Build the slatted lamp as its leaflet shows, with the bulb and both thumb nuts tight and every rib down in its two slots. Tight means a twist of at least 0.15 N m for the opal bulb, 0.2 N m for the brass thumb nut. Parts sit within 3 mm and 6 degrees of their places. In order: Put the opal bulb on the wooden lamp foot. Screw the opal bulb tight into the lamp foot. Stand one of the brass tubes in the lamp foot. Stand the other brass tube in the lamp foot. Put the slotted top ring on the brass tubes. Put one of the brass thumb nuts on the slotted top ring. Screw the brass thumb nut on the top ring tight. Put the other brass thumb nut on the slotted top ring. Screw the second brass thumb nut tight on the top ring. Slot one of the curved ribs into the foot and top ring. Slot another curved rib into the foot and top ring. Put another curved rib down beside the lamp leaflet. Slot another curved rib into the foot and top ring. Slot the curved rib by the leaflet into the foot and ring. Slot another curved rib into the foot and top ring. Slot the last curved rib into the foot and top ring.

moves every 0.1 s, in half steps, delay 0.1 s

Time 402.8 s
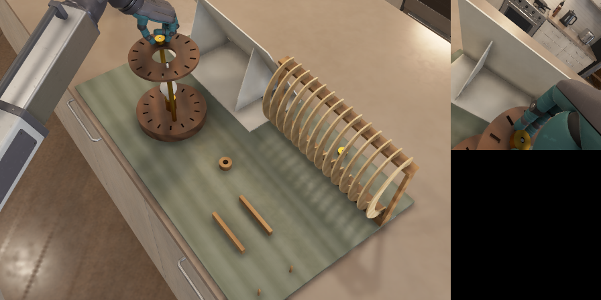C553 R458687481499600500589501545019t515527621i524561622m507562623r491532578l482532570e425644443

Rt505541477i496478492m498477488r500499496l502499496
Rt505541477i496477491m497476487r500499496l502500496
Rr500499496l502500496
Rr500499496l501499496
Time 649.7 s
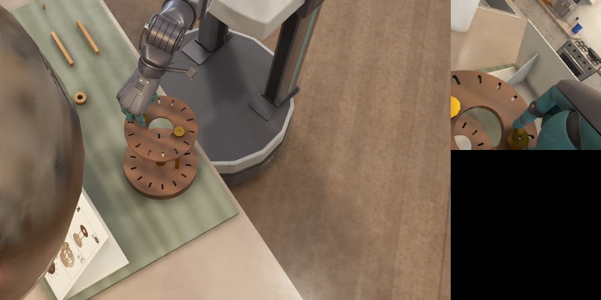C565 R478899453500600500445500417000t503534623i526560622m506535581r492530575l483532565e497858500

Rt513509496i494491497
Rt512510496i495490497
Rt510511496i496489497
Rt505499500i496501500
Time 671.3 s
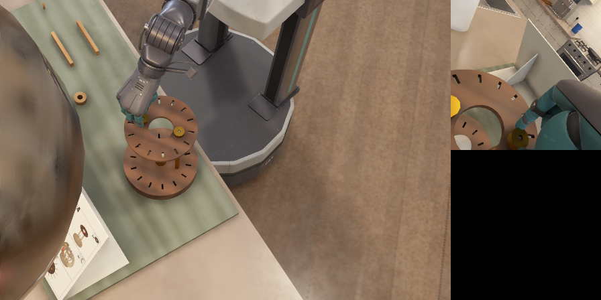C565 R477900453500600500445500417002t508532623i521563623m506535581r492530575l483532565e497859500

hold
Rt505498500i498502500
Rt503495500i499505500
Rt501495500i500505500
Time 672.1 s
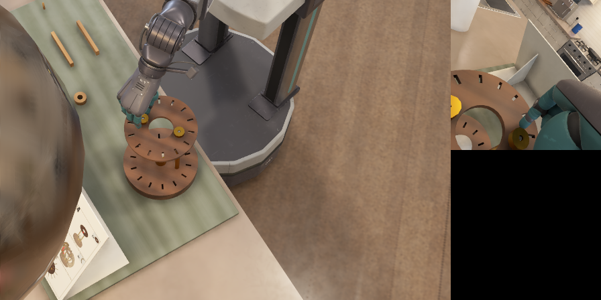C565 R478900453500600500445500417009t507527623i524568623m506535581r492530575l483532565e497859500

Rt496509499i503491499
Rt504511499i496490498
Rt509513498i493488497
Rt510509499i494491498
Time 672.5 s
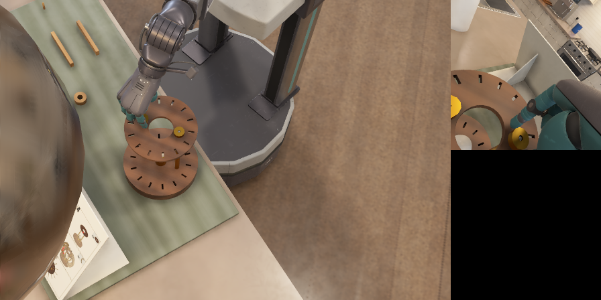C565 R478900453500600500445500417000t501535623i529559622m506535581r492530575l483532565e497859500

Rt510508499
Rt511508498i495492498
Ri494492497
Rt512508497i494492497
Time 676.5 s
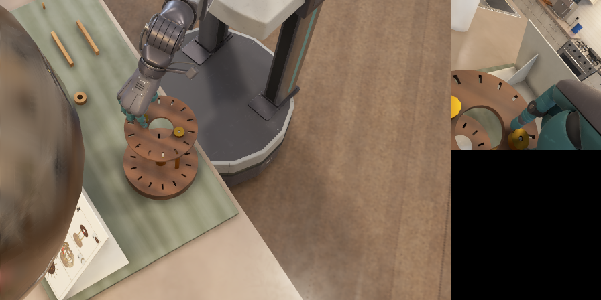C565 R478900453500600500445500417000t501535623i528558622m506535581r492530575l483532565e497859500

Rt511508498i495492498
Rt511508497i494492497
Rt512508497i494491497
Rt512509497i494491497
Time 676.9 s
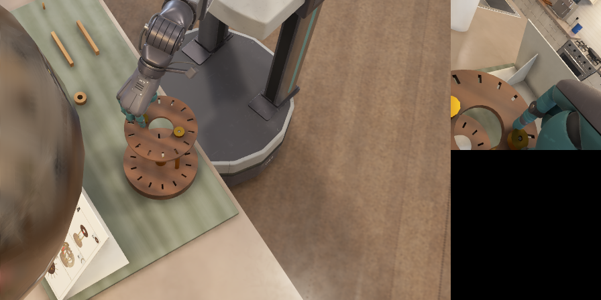C565 R477900453500600500445500417000t504533622i525561623m506535581r492530575l483532565e497859500

Rt512510497i495490497
Rt511511496i495489497
Rt510511496i497489497
Rt505498500i497502500
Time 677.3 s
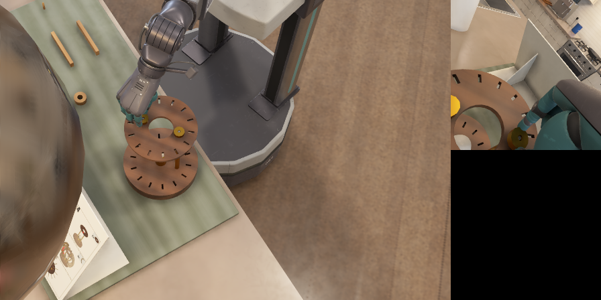C565 R477900453500600500445500417003t511531623i516563622m506535581r492530575l483532565e497859501

Rt504495500i500505500
Rt502495500i500505500
Rt497497500i504503500
Rt490501500i510500500
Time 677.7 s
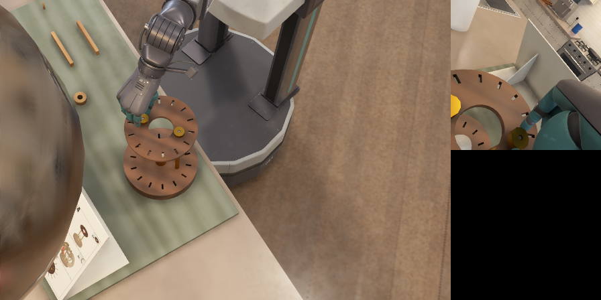C565 R478900453500600500445500417010t514526623i516568622m506535581r492530575l483532565e497859500

Rt486506500i514495500
Rt487508500i512493500
Rt495509499i505492499
Rt504510499i498490498
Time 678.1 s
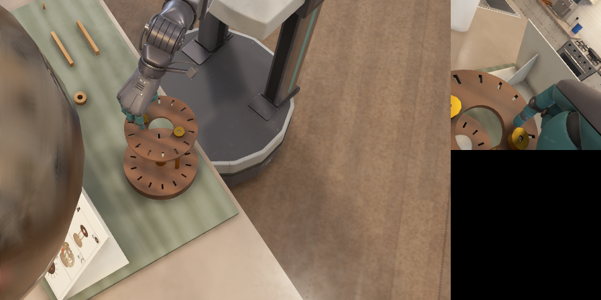C565 R478900453500600500445500417003t499531623i531563623m506535581r492530575l483532565e497859500

Rt509513498i493488497
Rt511509499
hold
Rt510508499i495492498
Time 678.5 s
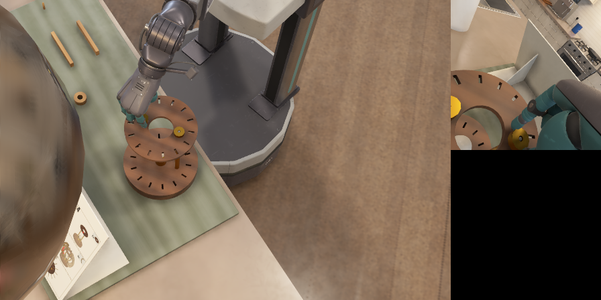C565 R478900453500600500445500417000t502535623i528559622m506535581r492530575l483532565e497859500

Rt511508498i495492498
Rt512508497i494491497
Rt513508497i494491497
Rt513509496i494491497
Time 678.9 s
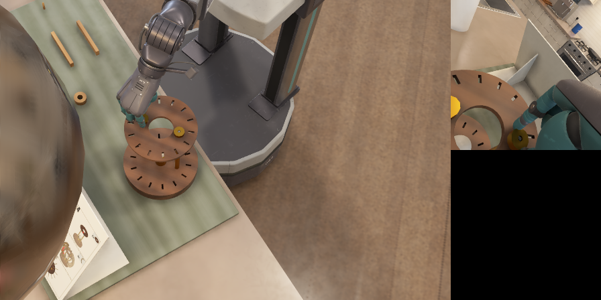C565 R477900453500600500445500417000t505533623i524561623m506535581r492530575l483532565e497859500

Rt512510496i495490497
Rt511511496i496489497
Rt506499500i496501500
Rt505496500i498504500
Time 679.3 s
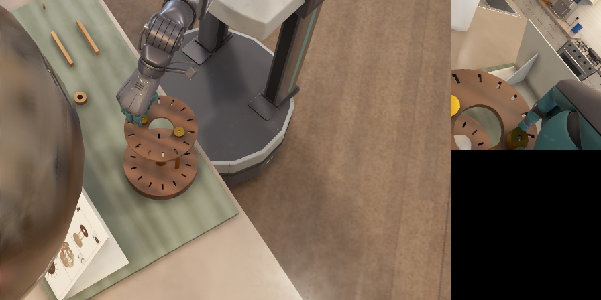C565 R477900453500600500445500417004t511530622i516564622m506535581r492530575l483532565e497859501

Rt503495500i499506500
Rt500497500i502504500
Rt493500500i508501500
Rt487504500i512497500
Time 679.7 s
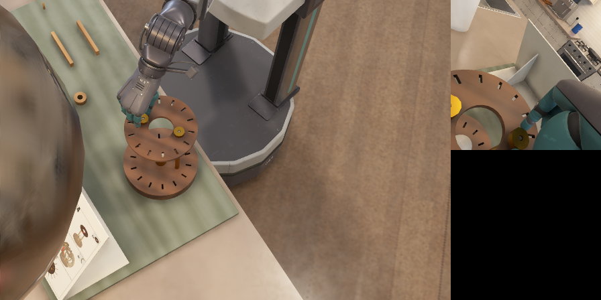C565 R478900453500600500445500417011t513526622i517568623m506535581r492530575l483532565e497859500

Rt486507500i513493500
Rt492508500i508492500
Rt500510500i501491499
Rt508512499i495489498
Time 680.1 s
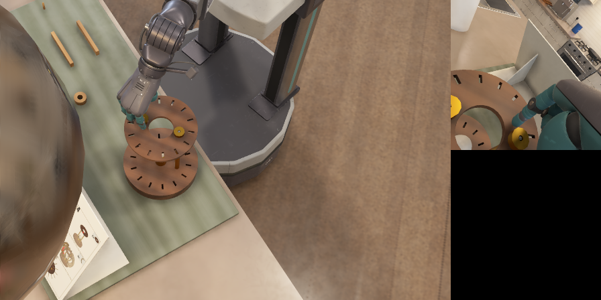C565 R478900453500600500445500417001t499532623i531561622m506535581r492530575l483532565e497859500

Rt510513498i493488497
Rt510508499i495492498
Rt510508498i495492498
Rt511508498i495493498
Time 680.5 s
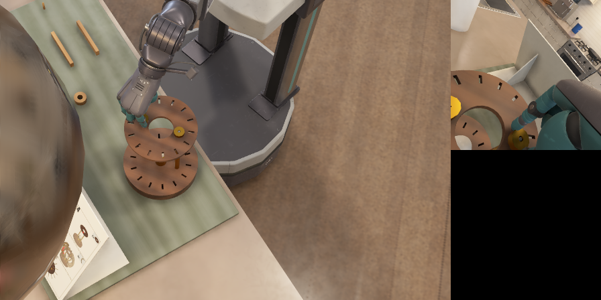C565 R478900453500600500445500417000t503534623i528558622m506535581r492530575l483532565e497859500

Rt511508497i494493497
Rt512509497i494493497
Rt512509496i494492497
Rt512510496i494490497
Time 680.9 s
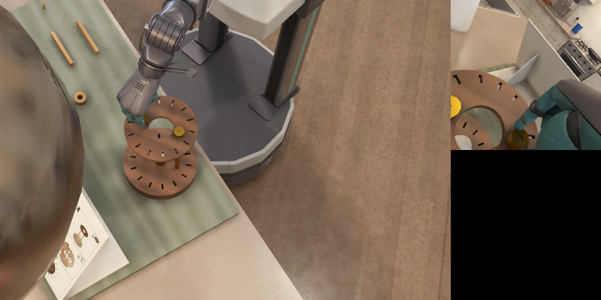C565 R478900453500600500445500417001t506533623i523562622m506535581r492530575l483532565e497859500

Rt512511496
hold
Rt506498500i498502500
R498500500t505495500i499505500
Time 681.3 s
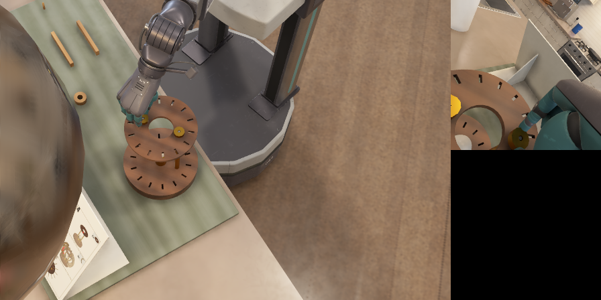C565 R478900453500600500445500417005t511530623i516564622m506535581r492530575l483532565e497859500

Rt502495500i500505500
Rt495498500i505503500
Rt489502500i511499500
Rt486506500i514494500
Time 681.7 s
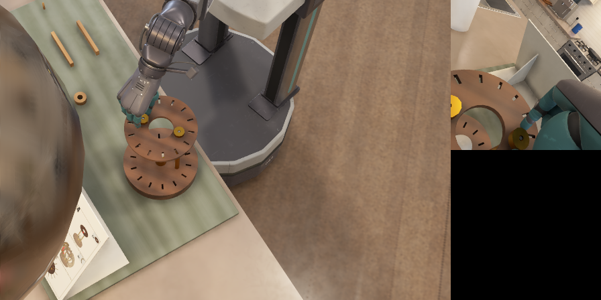C565 R478900453500600500445500417010t509526623i521568623m506535581r492530575l483532565e497859500

Rt489508500i510492500
Rt496509499i503492499
Rt505511499i496490498
Rt509513498i493488497
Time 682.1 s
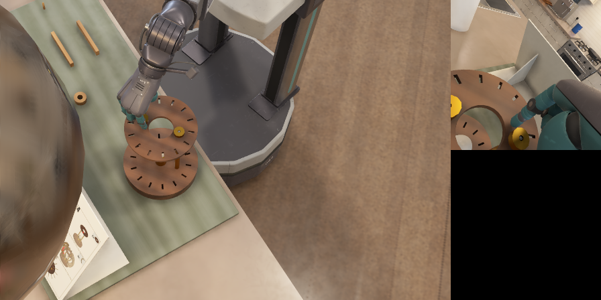C565 R478900453500600500445500417000t500533622i530560622m506535581r492530575l483532565e497859500

Rt510508499i494491498
Rt510507499
Ri495493498
Rt511508498
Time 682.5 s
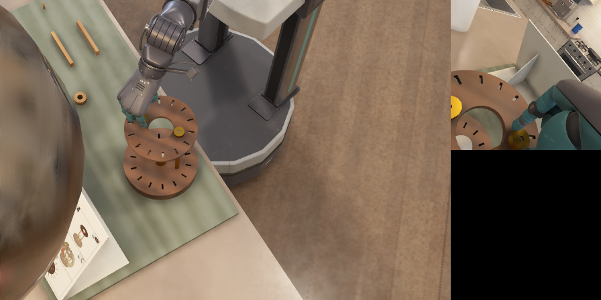C565 R478900453500600500445500417000t502535622i527559622m506535581r492530575l483532565e497859500

Rt512508497i494493497
Rt513508497i494492497
Rt514509497i494491497
Ri495490497
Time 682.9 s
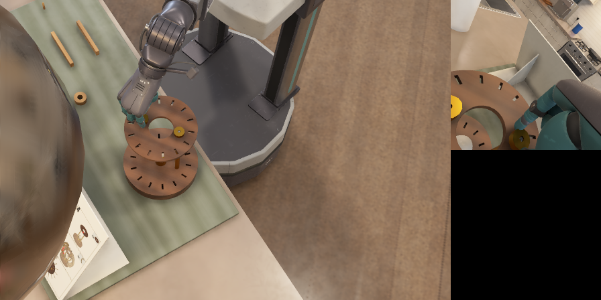C565 R478900453500600500445500417001t505533622i522562622m506535581r492530575l483532565e497859500

Rt513511496i496490497
Rt509510497
Rt506503499i499497499
Rt506495500i500504500
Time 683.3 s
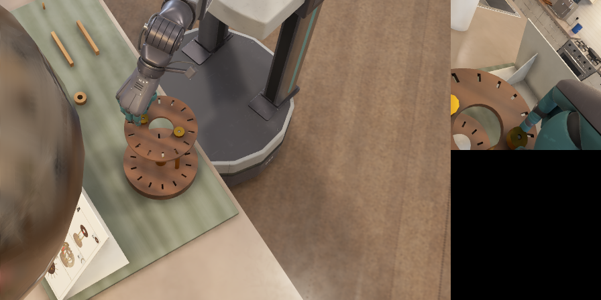C565 R477900454500600500445500417002t509532622i516563622m506535581r492530575l483532565e497859501

Rt506493500i500506500
hold
hold
R496500500
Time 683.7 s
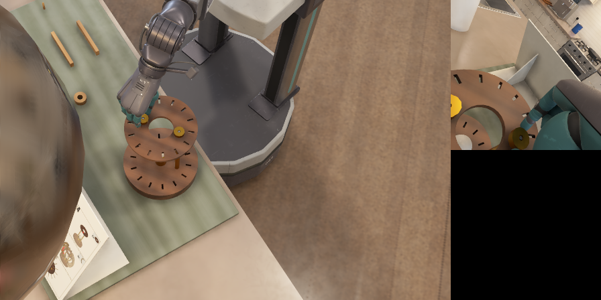C565 R478900453500600500445500417012t515525622i516569622m506535581r492530575l483532565e497859500

hold
Rm500500501
Ri499501501m500501503r499501502l500500503
Ri499500501r499501503l499501506
Rt500499500i499503500m500501503
Ri500502500m500501503l499501502
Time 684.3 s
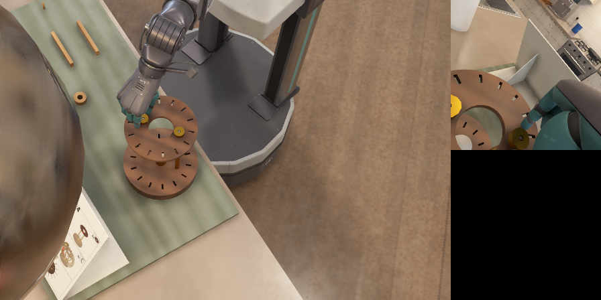C565 R478900453500600500445500417013t515525622i515570623m506535584r491531578l482532569e497859500

Ri500502500l500500501
R496502500t500499500m500501502l500500501
hold
hold
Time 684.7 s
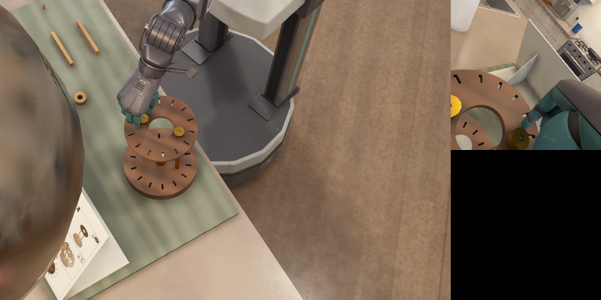C565 R478900453500600500445500417015t515524622i515571623m506537587r491531579l482532570e497859500

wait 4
R498502500
hold
R496502500
hold
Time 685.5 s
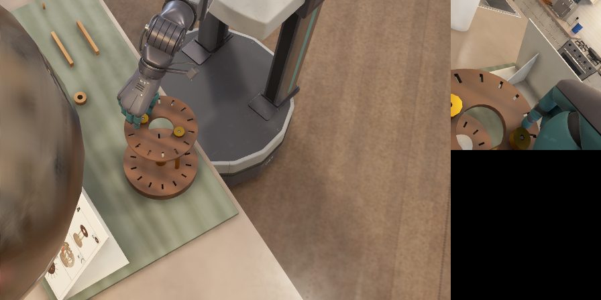C565 R478901453500600500445500417015t515524622i515571623m506537587r491531579l482532570e497859500

R496502500
hold
R496502500
R496504500
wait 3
R498502500
R498500500
R498498500
R498496500
R496496500
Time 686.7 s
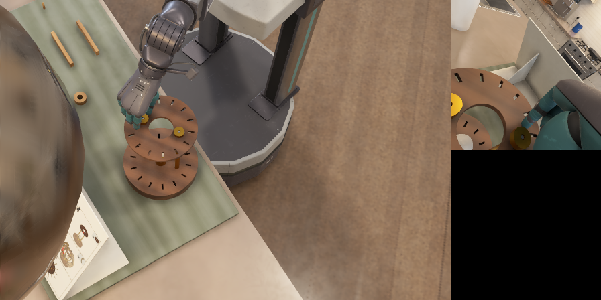C565 R478900453500600501445500417016t515523622i515572623m506537587r491531579l482532571e497859500

R496496500
hold
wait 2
Rt500504500i500495500
Rt500505500i500494499
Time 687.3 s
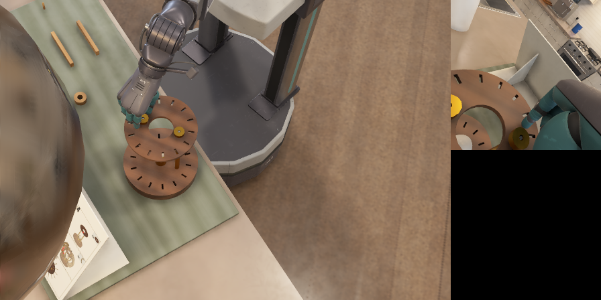C565 R478900453500600500445500417016t515523622i515572623m506537587r491531579l482532571e497859500

Rt500505500i500494499
Rt500504500i500496500
Rt500504500i500500501
Rt500502499i500503500
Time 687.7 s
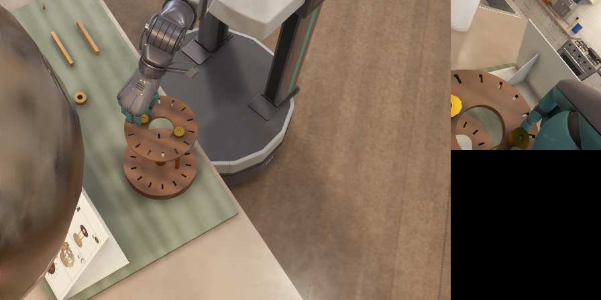C565 R478900453500600500445500417008t515528622i515566623m506537587r491531579l482532571e497859500

Rt501506498i501497499m500499498r500500497l501500498
Rt501511496i501491498m500498496r501499496l501499496
Rt501512496i501489498r501499496l502499496
Rt501513496i501490498m501498496r500499496l502499496
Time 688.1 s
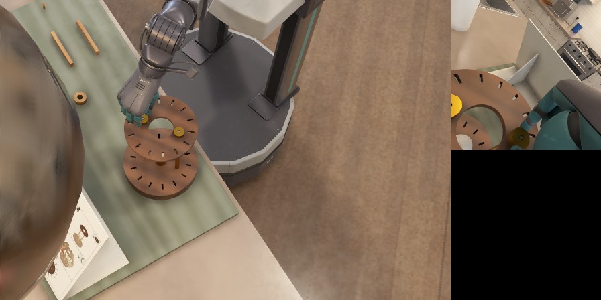C565 R478900453500600500445500417005t515530621i515565622m506535584r492530575l483532567e497859501

Rm501498496r500499496l502500496
Ri502490498m500498496r500499496l501499496
Rm500499496r500499496l501499496
Rm500499496r500499496l500499496
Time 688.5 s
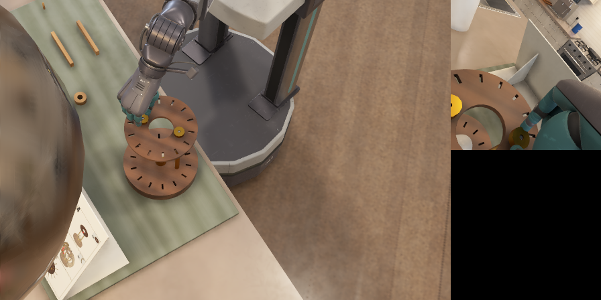C565 R478900453500600500445500417004t515530621i516564622m507533580r492529572l484531563e497859501

Rm500499496r500499496
Rm500499496r500499496l500500498
Rm500499496r500500496l500501498
hold
Rm500500497r500500497l500501499
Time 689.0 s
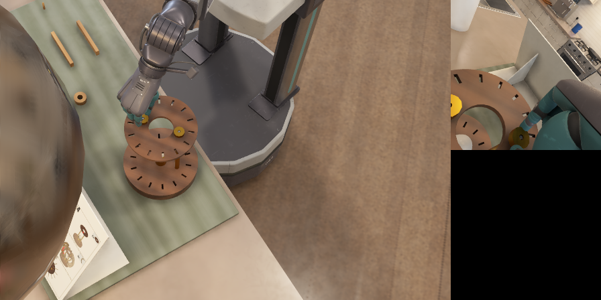C565 R478900453500600500445500417003t515530621i516565623m507532572r492528565l483531557e497859501

hold
Rm500500497r500500497
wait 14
R496500500500506498500
R496500500500518498500
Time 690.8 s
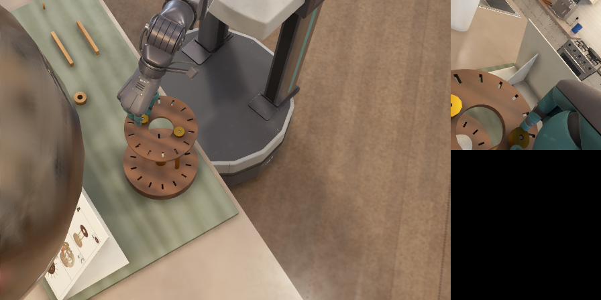C565 R478900454500600500443500418003t515530621i516565623m507532570r492528564l483531557e497859500

R498500500500528500500
R498500500500532500500
R498498500500532500500
R496498500500532500500t504512496
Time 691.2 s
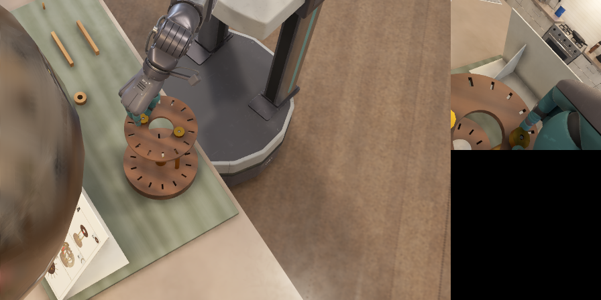C565 R478900453500600500427500432003t512531621i517565623m507532570r492528564l483531557e501859498

R496500500500532500500
R496500500502532500500
R496500500502532500500t507512496
R498500500500532500500
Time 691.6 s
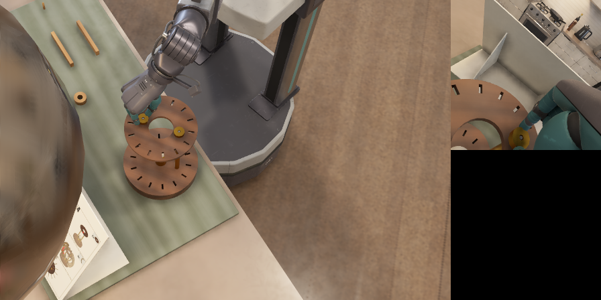C565 R478900454501600500413501450003t511531621i517565623m507532570r492528564l483531557e505859493

R498498500500532500500
R498498498502532500500
R498500498502532500500t508513497i501489498
R498500498500532500500
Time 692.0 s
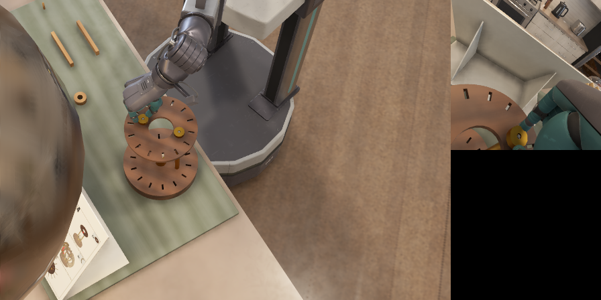C565 R478900454500600500404500472001t512532621i516564623m507532570r492528564l483531557e507858488

R498500498500532500500
R496500498500532500500
R498500498500532500500
R498500498502532500500t510513495i500492498m500501500
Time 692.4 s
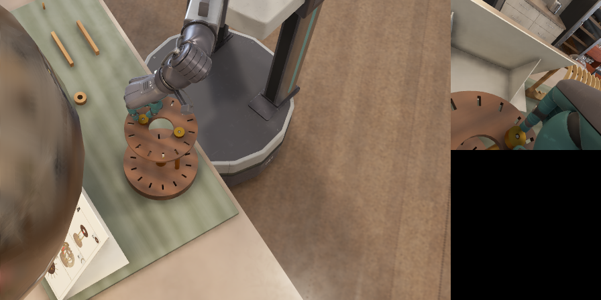C565 R477900455500600500400500495000t512532622i516562622m507532570r492528564l483531557e509858483

R498500498502524500500
R498500496500512500500t507515496i501488497
Rt505511498i502487497
R500500496500500498500t504509498
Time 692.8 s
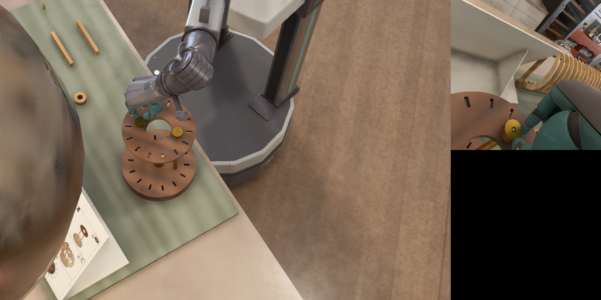C565 R477900455499600500400499507000t517540620i516559622m507533570r492528564l483531557e509858480

Rt500511497i502488497
Rt499510497i502489496
R498500498500500500500t498506498i501491497m500500501r500501500l500500501
Rt499494501i500501500m500502505r500500503l500500502
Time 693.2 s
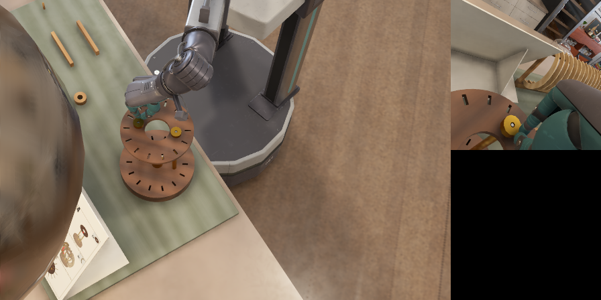C565 R477900455499600500400499507000t517545620i517556621m507533570r492529564l483531557e509858480

Rt498482502i499512501m500500511r499501510l500499509
Rt498478503i498515502m500502513r499501508l499501512
Rt499483502i499516502m500500508r500501506
Ri499509501m499501505r500501503
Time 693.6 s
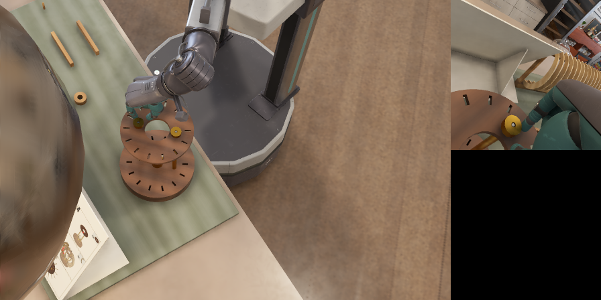C565 R478900455500600500400500507014t515525622i515573623m507534583r492530574l482532568e509858480

Ri500502500m499501503r500501503l500501503
Ri500499500
Rm500501502r500501502
Ri500499500m500501502l501500501
Rm500501501
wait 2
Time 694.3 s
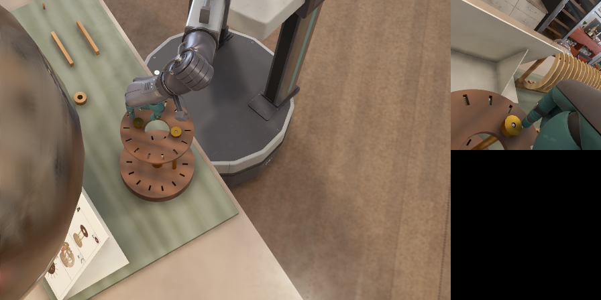C565 R478900455500600500400500507016t515523622i515572623m506536587r492531578l482532570e509858480

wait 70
R498500500500486500500
R498500500500462500500
R500500500500442500500
R500500502500436500500
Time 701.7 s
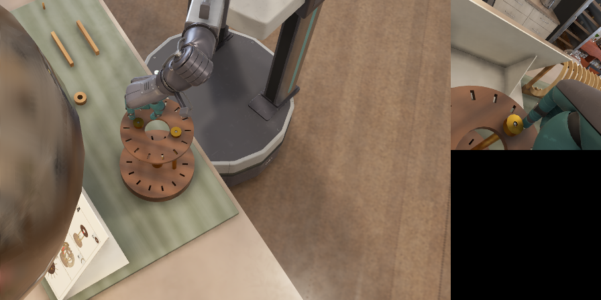C565 R478900455500600501401500484016t515523622i515572623m506536587r492531578l482532570e509858486

R502500502498436498500
R500500500498436498500
R502500498498434498500
R504502498500434500500i501496500
